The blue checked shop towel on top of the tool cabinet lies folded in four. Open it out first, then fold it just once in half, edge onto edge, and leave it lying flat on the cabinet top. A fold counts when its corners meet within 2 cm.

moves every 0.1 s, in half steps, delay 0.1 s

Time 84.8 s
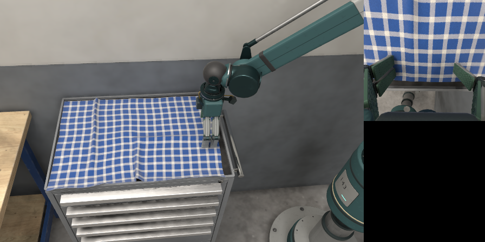C546 R535741468500600500491500600150e651567444

hold
hold
R498504501500500500500
hold
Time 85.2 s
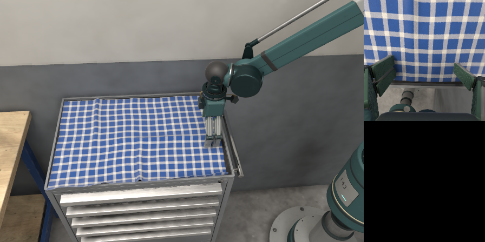C546 R536741468500600500491500600150e652566444

hold
R500478500500506500493
R501454497500512500490
R503442494501518502487
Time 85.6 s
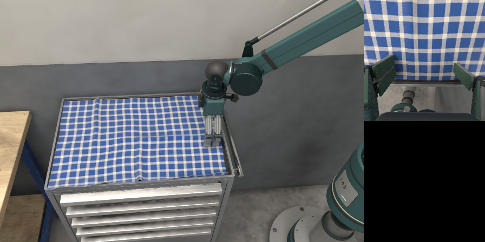C546 R536737468501600500494500600150e654565443

R502446495501526502476
R504462495500536500500
R503482496500546500486
R503492496500552500500
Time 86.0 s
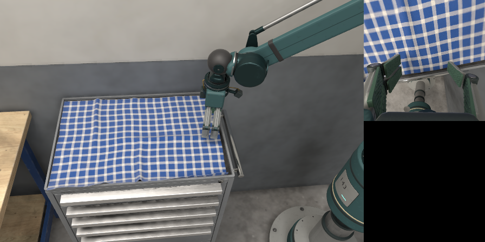C546 R537728467500600500517500599119e662562441

R503492496500554500485
R503492496500552500500
R504492495500552500485
R504494495501552502500
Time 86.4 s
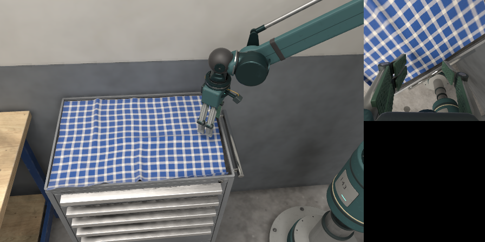C546 R537726466500600500555500583093e663561441

R504496495501550502485
R504496495500550500500
R504494495498552501485
R504494495498552501500
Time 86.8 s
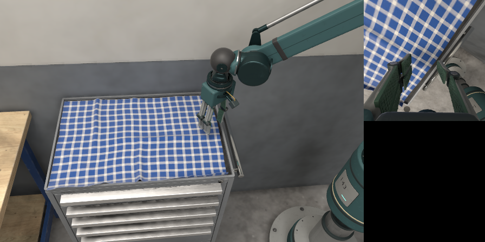C546 R538725465500600501584500555066e665561440

R506496495500552500486
R504496495500552500500
R504496495500548500500
R504498498499528498500
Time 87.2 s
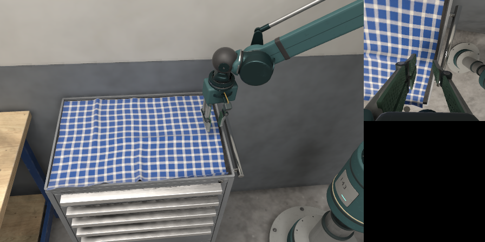C546 R540724464500600501599500517044e667560440

hold
R500500500500500500500
hold
R500504500500500500497
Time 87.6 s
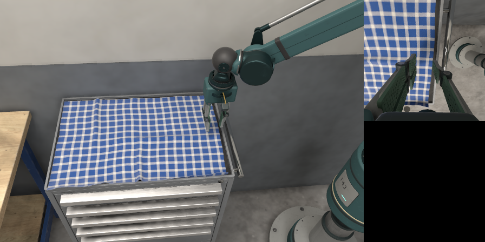C546 R540723464500600501600500509044e667560439

R501520502
R503540501498498501500
R500546500
R502542499500500500500
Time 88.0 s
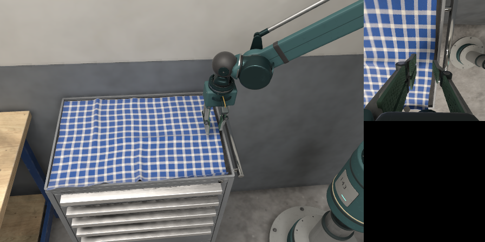C546 R540731464499600500600501510041e663562441

R500534500
R500526500
R500514500
hold
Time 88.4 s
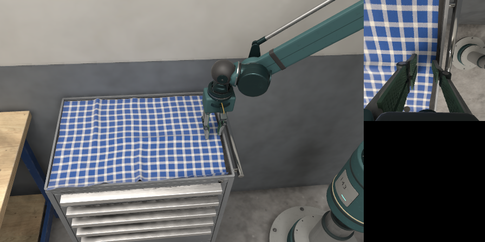C546 R540736464500600500600500510041e659563441

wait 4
R500504500
hold
hold
hold
R500504500500502500490
R500504500500502500490
R497504499500500500490
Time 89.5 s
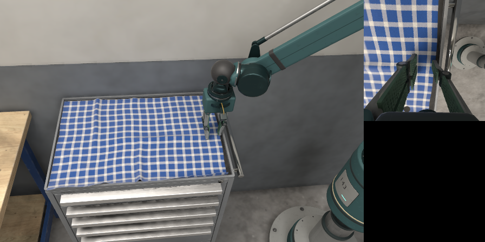C546 R540736464500600500600500509041e659563441

R493506499500500500490
R490504498500500500490
R487504498500500500490
R486504499500500500490
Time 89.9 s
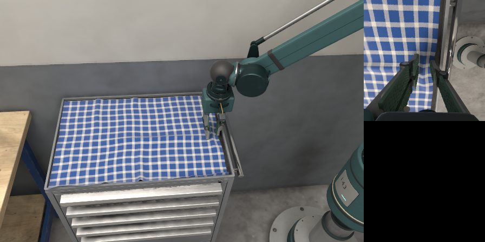C546 R539737464500600500600500509021e657564441

R487504500501500502490
R487504500501500502492
R488502499498500501495
R491502500
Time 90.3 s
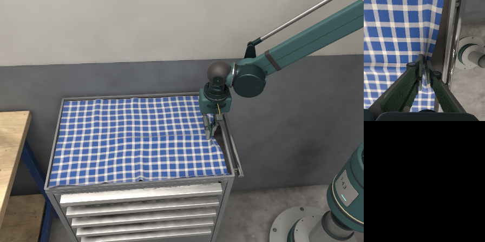C546 R536737464500600500600500509005e656564441

R496502500
hold
hold
hold
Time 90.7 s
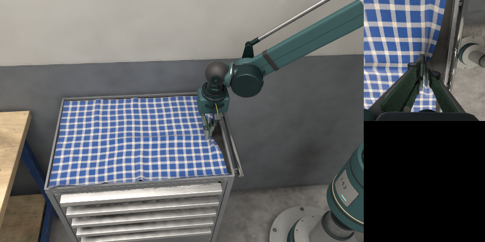C546 R535737464500600500600500509002e655565442

R484484499
R467466497501500502500
R457450496
R450442495
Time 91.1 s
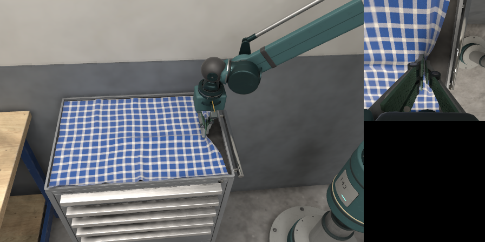C546 R530732463500600500600500509002e655565441

R439434496499500503500
R431430493
R424430493500500504500
R418436491
